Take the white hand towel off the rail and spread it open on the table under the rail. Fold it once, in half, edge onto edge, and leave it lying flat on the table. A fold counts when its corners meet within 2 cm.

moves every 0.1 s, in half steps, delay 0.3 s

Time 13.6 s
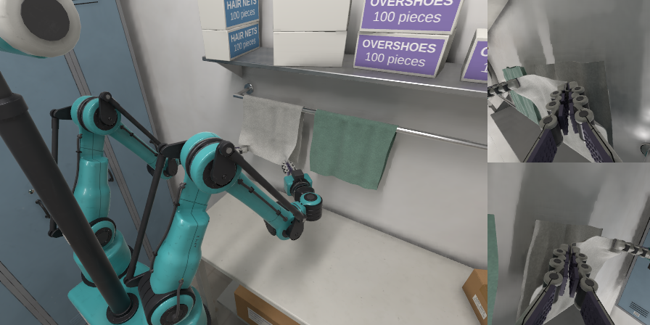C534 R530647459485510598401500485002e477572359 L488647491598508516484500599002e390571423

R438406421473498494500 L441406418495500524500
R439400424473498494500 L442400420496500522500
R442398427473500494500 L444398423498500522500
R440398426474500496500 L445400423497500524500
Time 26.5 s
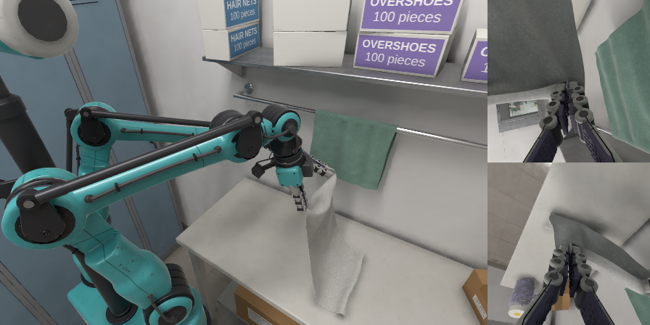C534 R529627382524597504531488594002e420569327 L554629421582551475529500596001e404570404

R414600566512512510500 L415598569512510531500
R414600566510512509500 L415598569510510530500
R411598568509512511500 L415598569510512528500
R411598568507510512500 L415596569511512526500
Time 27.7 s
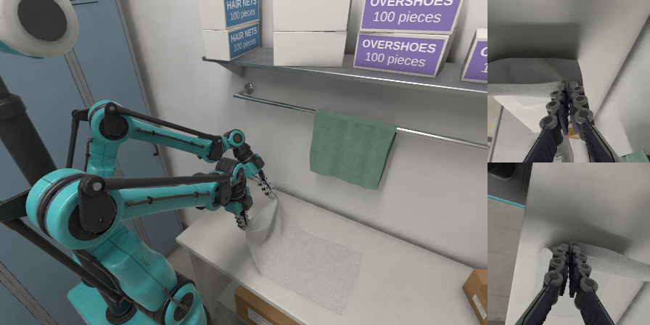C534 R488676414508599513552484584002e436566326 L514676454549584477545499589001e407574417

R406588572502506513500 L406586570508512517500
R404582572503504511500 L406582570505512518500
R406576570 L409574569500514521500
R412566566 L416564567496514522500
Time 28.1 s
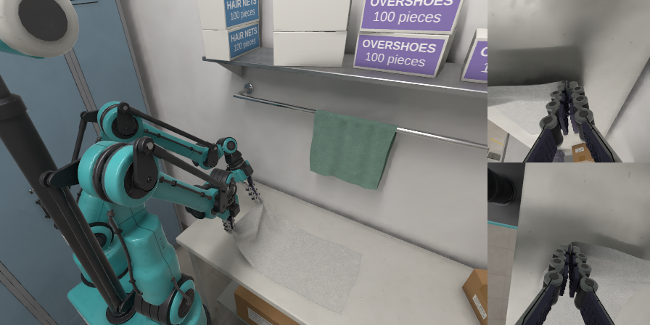C534 R474692426500599516557487581002e446564345 L500692465540589479550498587001e409578424

R423550556 L425550557495512517500
R434536547 L438534546497508512500
R447522539 L450520535498506506500
R458512529 L459510527
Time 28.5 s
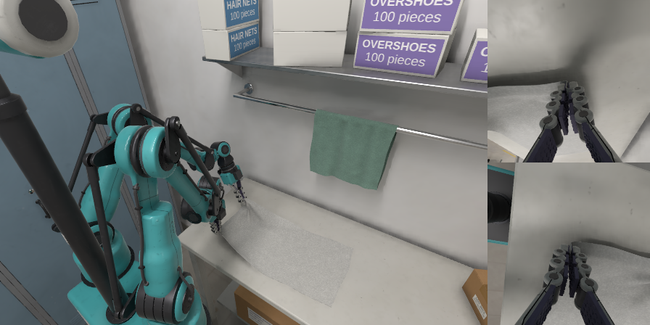C534 R459705437496599516559489580002e449568366 L485705476530593477556502583001e411584433

R473504519 L474504517
L487500509
hold
hold
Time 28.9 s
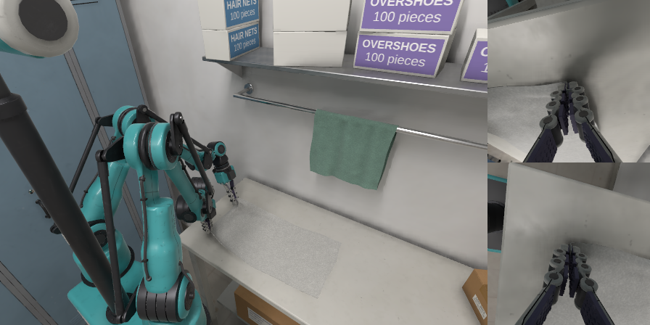C534 R450710444495599517559489580002e447571375 L476710483525594475559506581001e411587439

hold
hold
hold
R503498497 L503498497
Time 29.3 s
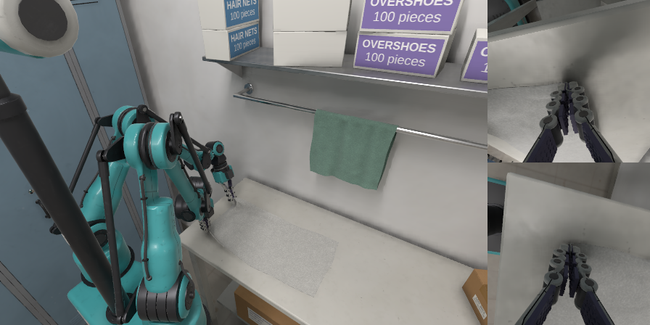C534 R448710445495598517559489580002e447572376 L474710485524594474559507580001e410587440

hold
R503498497 L503498497
hold
R501498498
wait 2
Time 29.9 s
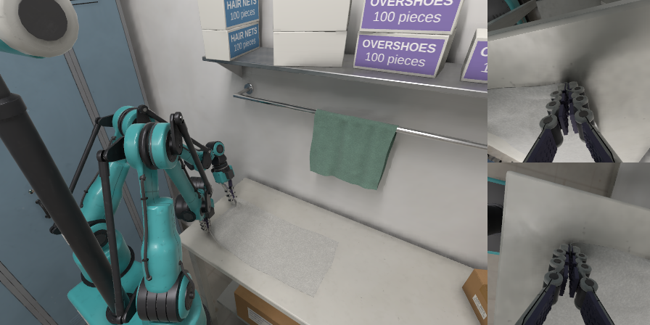C534 R448710445495598517559489580002e447572376 L475710485524594475559507580001e410587440

R501498498500500500538 L501498498500500500539
hold
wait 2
L499496498
hold
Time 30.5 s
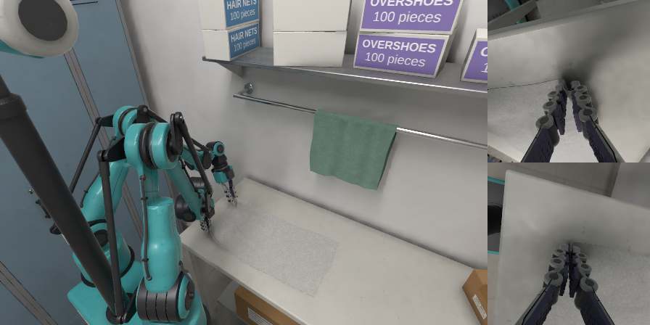C534 R449710445495598517559489580003e447572377 L475710485524594475559507580018e410588440

R497496495 L502496501
R489494486 L507494511
R484490477 L515490519
R481486472 L518484524
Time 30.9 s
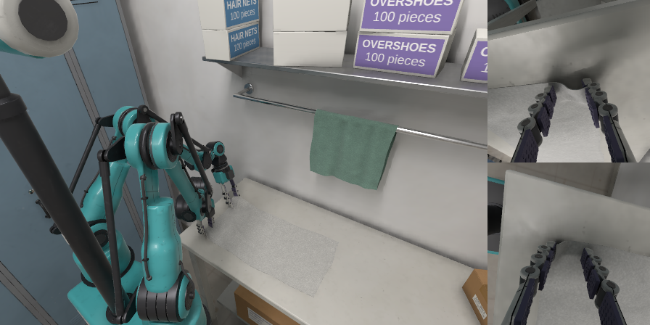C534 R449710445495598517559490580040e447572377 L475710484524594474559507580041e410588440

R485474473 L517474520
R500452477 L511452514
R521436479 L505436506
R548432472 L500430500
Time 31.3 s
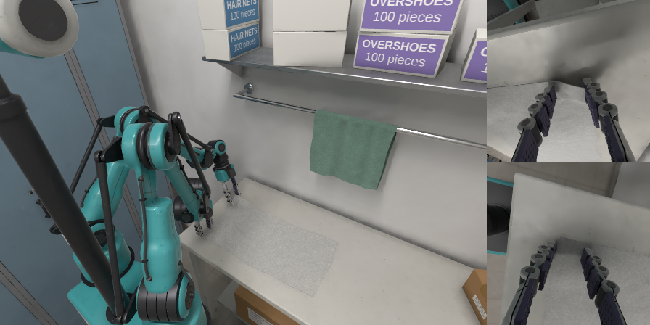C534 R447709443495598517559489580040e446571374 L477710487524594474559507580041e411589441

R573442465 L501440498
R601460461500500500500 L501460498501500502500
R620476460498500499500 L501478498503500503500
R632488464 L501488496505500504500
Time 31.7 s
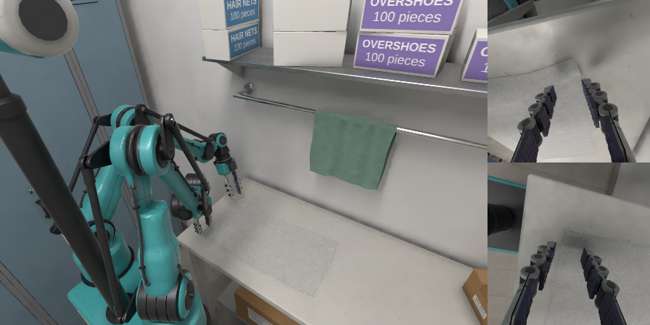C534 R449701439495599516559490580040e446567363 L478701489524594474559507580041e409586438

R637494467497500497500 L501492496507500504500
R638496470495500496500 L499492496507500506500
R640496472 L499494498507500506500
R640496477493500496500 L499494498508500509500
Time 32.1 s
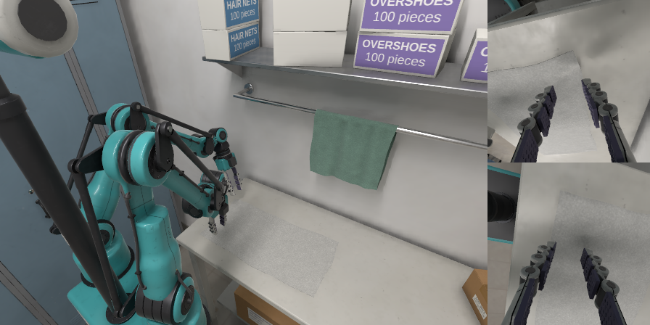C534 R466696433494599516559491580040e449565355 L478697489523594476559507580041e408584436

R641496481 L499496498508500509500
R641496483493502496500 L499494496510500509500
R642496484493502496500 L499496496510500507500
R642496486493502496500 L499496496510500507500
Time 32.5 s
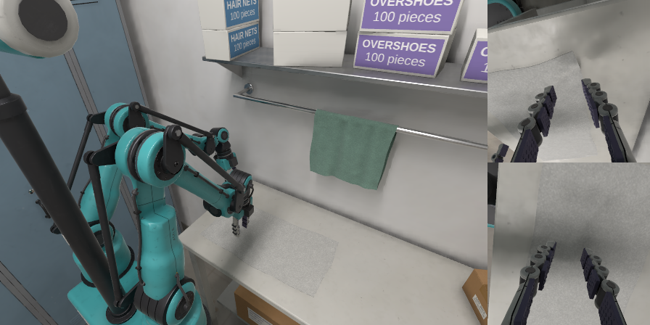C534 R488696429495599514559492581040e454566357 L478696489519596479559506581041e408583434

R643496488493500496500 L499496498510500509500
R643498490493500496500 L499496498510500509500
R643498490493500496500 L499496498512502510500
R641498489493500496500 L499496496512502510500
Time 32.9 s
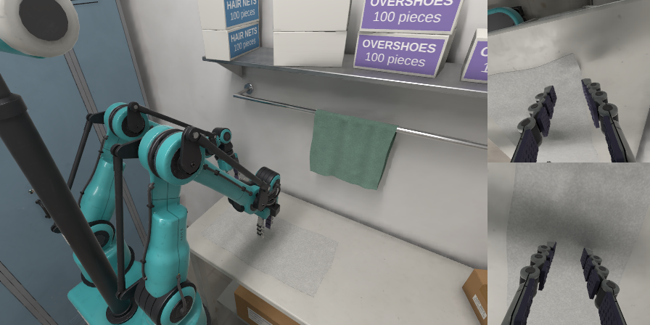C534 R511696427496599510559494580040e463569362 L478696488515598484559504581041e408582432

R640498491493500496500 L497496495512502510500
R640496493493500496500 L497496497512500510500
R639498495493500496500 L497496497512500510500
R635498496493500494500 L499496498510500509500
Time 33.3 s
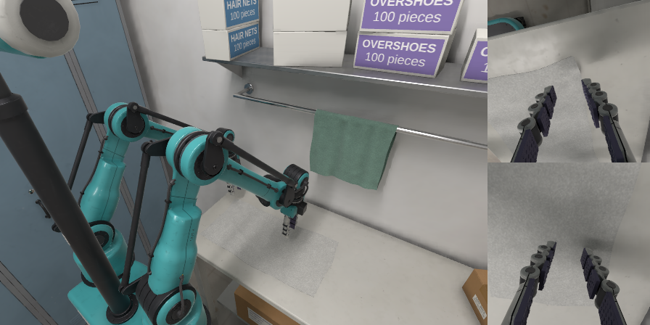C534 R533696426497600507559497581040e473573366 L478696488509599490559502581041e409581430

R624498495493500494500 L499496498510500509500
R601496496 L499496498508500509500
R572496496497502497500
R540498497 L496498499
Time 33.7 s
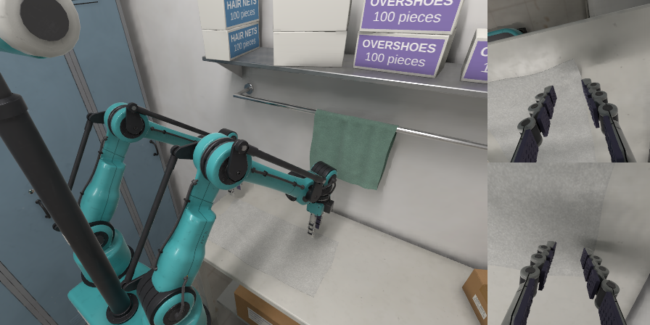C534 R556696425498600503559499581040e485580370 L478696488504600496559501581041e410581428

hold
R504496501499500498500
hold
hold
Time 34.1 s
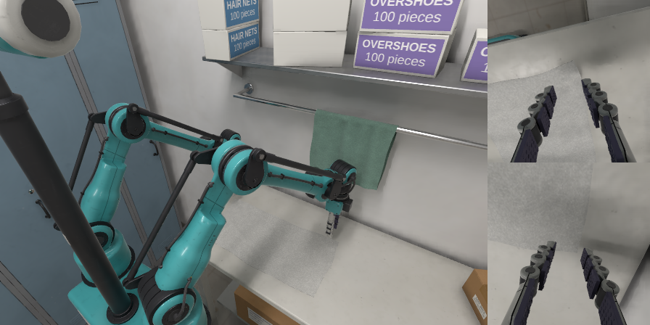C534 R570696424499600500559500580040e492585372 L479695487500600500559500581041e411581427

hold
hold
hold
R496496501 L496496501
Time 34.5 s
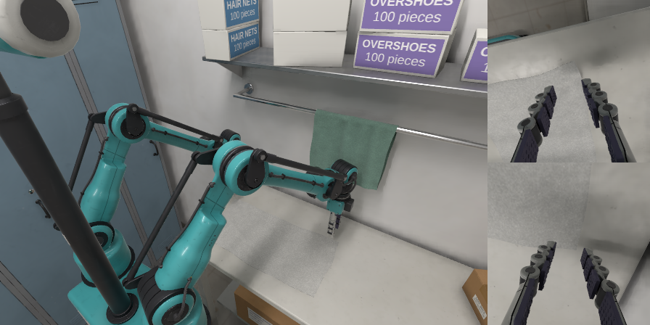C534 R571696425500600500559500580040e493586372 L478696487500600500559500581041e411581427

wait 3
R504514501500498500481 L496516507500498500480
R512534503500496500500 L496536513500496500500
R515556505500494500500 L498558520500494500500
R517566505500494500500 L499566518
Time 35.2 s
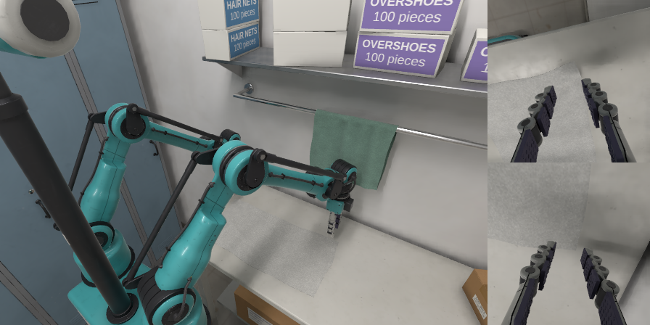C534 R570696425500600500559500580040e492586373 L478696488500600500559500581041e411581427

R510560503 L499560512500496500500
R504548501 L496548505
R498536499 L498536501
R498528499 L496530501
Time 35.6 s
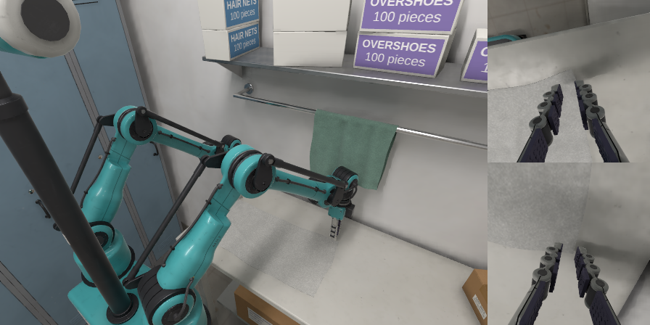C534 R573705426500600500557500582021e497590375 L478705490500600500557500582021e414585431

R498518499
L498510499
hold
hold
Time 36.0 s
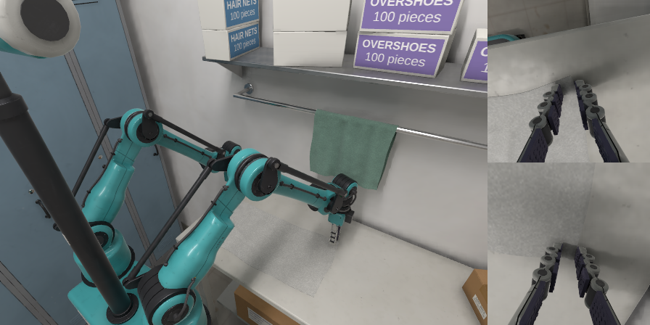C534 R574712426500600500556500583021e500594377 L478711491500600500556500583021e417588434

L498498499
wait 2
R498500499 L498500499
R498502499 L498502499
hold
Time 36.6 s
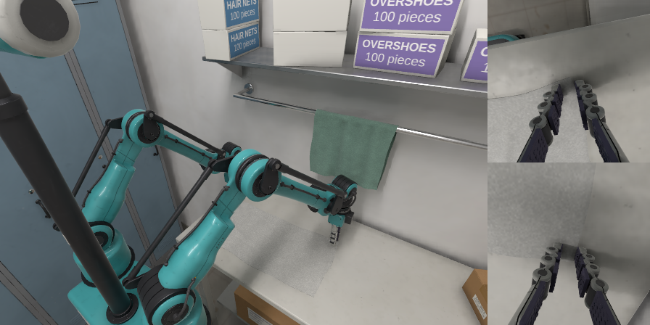C534 R574712426500600500556500583021e500595377 L478712491500600500556500583021e418589435

hold
hold
hold
hold
R498502501500500500490 L500504500500500500490
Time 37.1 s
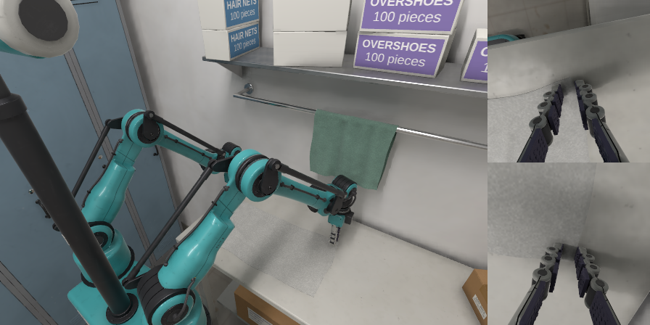C534 R573712425500600500557500583021e500595377 L478712491500600500556500583020e418589435

R498502501500500500490 L500504500500500500490
R498502501502500501490 L498502499501500498490
R499502502502500499495 L498502499501500498491
R500502500502500499495 L498502501501500498495
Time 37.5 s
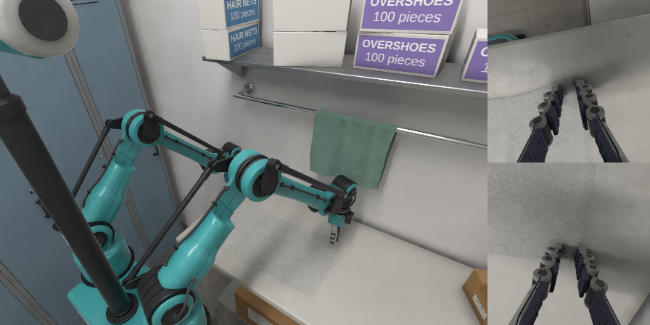C534 R573712425500600499557501582015e500595377 L478712491500600500556501583020e418589435

hold
L499502502
R500502500500500500500
hold
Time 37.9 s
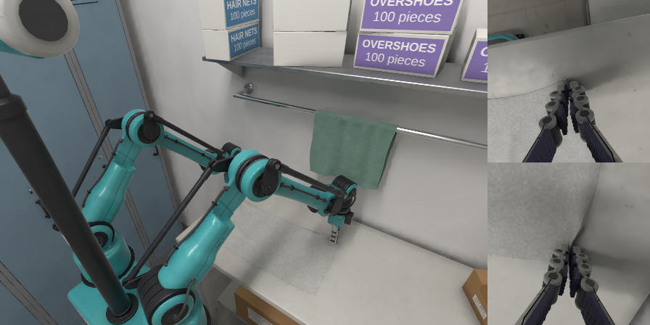C534 R573713426500600500557500583003e500595377 L478713491500600500556500583003e418589435

hold
L498504499
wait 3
L500502500
hold
hold
R498504499 L498504499
hold
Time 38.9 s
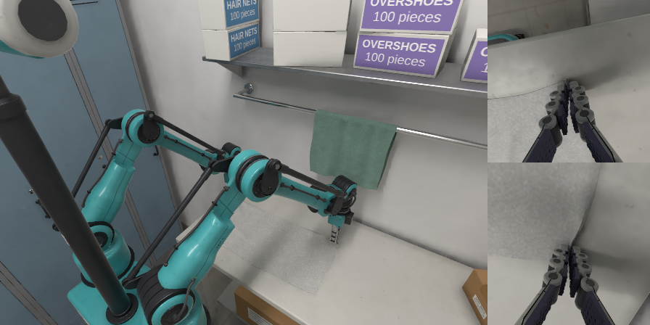C534 R573713426500600500557500582003e500595377 L478713491500600500556500583003e418589435

R500502500
hold
hold
L500502500
hold
hold
L500504500
hold
hold
hold
R498504499
L498502499
hold
R500502500 L498504499
hold
hold
hold
L500502500
hold
L500504500
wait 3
R498504499
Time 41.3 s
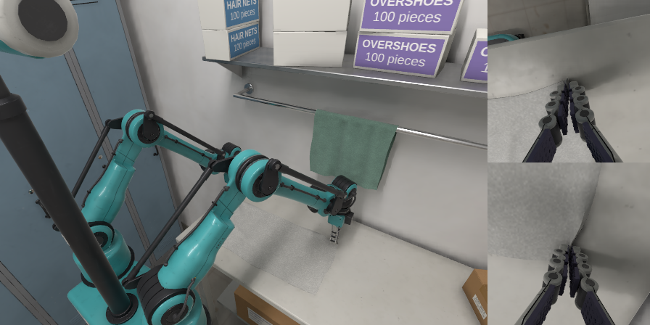C534 R573713426500600500556500583003e500595377 L478713491500600500556500583003e418589435

hold
hold
R500502500
hold
hold
L498502499
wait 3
R497482497 L497482497
R493460494 L493460494
R487438486 L489438486
R480422475 L480424475502500501500
R470416460 L470418460
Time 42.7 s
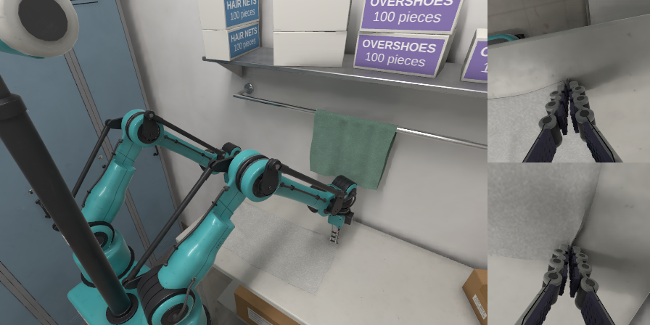C534 R573713426500600500557500583003e500595377 L478712491500600500556500583003e418589435

R462416445 L460418444
R449424426 L448426428
R436436412 L438438413
R429454402 L429456402
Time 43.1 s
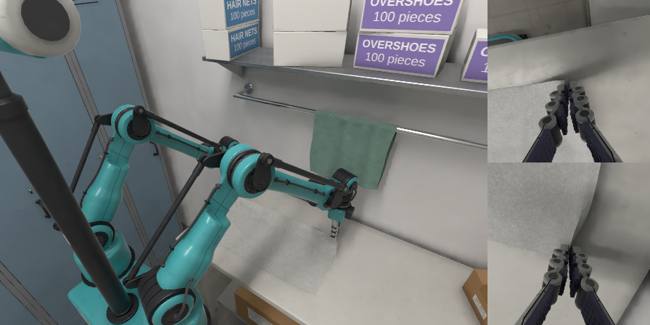C534 R571702422500600500557500583003e495588373 L476702488500600500556500583003e412582429

R424472396 L425474394
R425494394 L425494394
R426512397 L426512397
R432530405 L432530405
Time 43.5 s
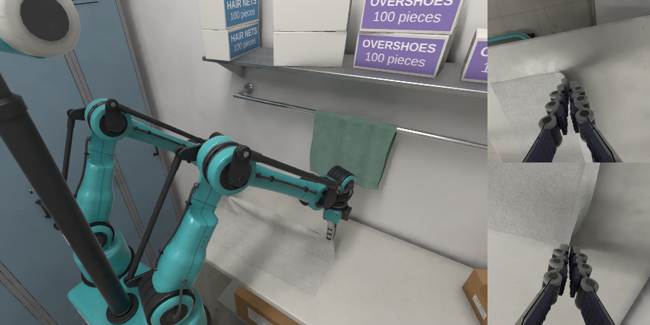C534 R563692410500600500556500583003e484577364 L467692475500600501556499583003e402573418

R439542415 L439544415
R451550433 L451552433
R463554447 L463554449
R473554463 L473554465
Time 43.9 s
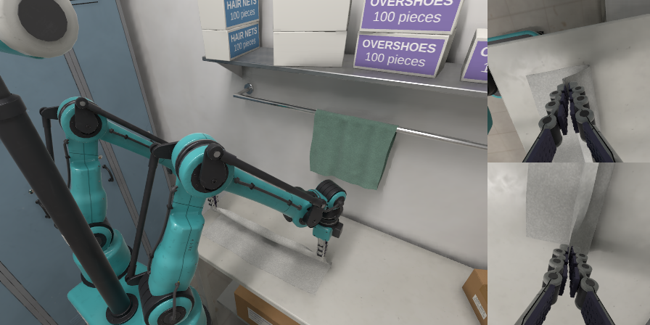C534 R551693393500600501556499583003e476571355 L456693458500600501556499583003e392568408

R481554473 L481554473
R487552481 L485552481
R489546488 L489546488
R492530493 L493532494
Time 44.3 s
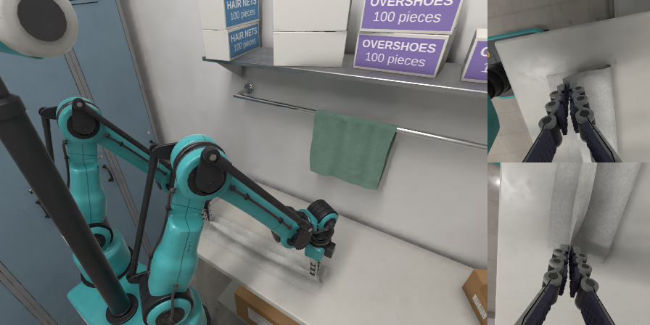C534 R545701383500600500556499583003e477571354 L449701449500600501556499583003e393568408

R495514496
hold
hold
hold
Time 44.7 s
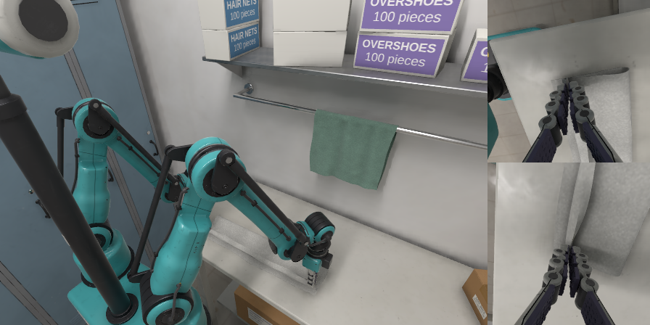C534 R543710381500600500556500583003e482574356 L448710446500600501556499583003e400571412

hold
R498498499500500500521 L496498499500500500521
hold
hold
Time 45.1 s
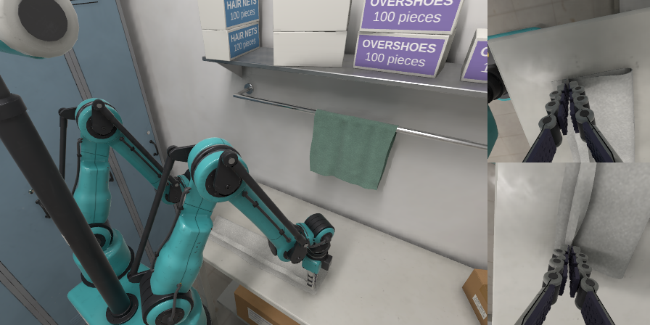C534 R543710381500600500557500583003e483575356 L448710446500600500556500583003e401571413

hold
hold
hold
R495492496 L497494497
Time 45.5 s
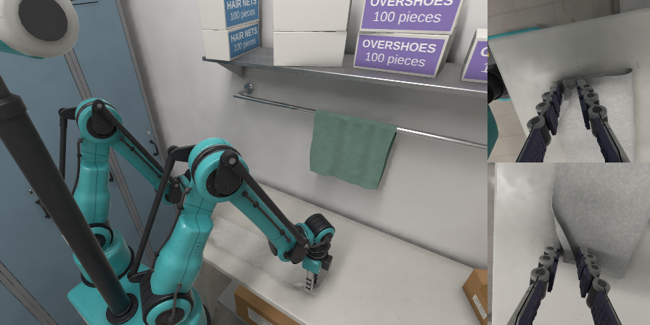C534 R543711381500600500556500583024e483575356 L447710446500600500556500583024e401571413

R492488491 L492488491
R489474488 L489476488
R489456488 L489458488
R490434491 L490436491
R492414491 L494414492
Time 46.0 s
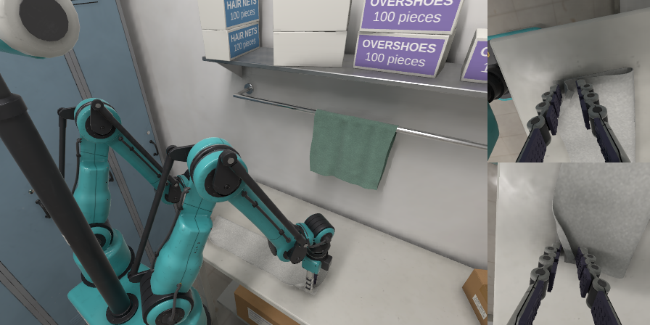C534 R543710380500600500557500583024e482574356 L447710445500600500556500583024e400571412

R493402494 L493402494
R495396496 L495396496
R496404499 L496406499
R498420499 L498422499
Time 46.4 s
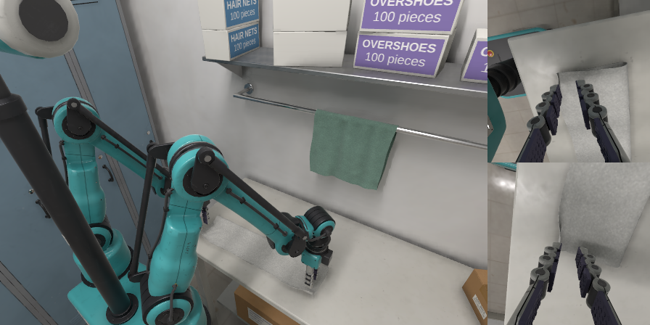C534 R542700379500600500557500582024e475570352 L446700444500600500556500583024e391567406

R498444499 L498446499
L498468499
hold
hold
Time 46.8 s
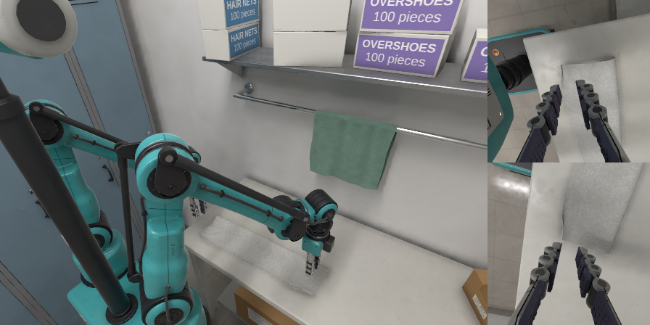C534 R541685378500600500557500582024e462566347 L446685444500600500556500583024e378564397

hold
hold
hold
hold
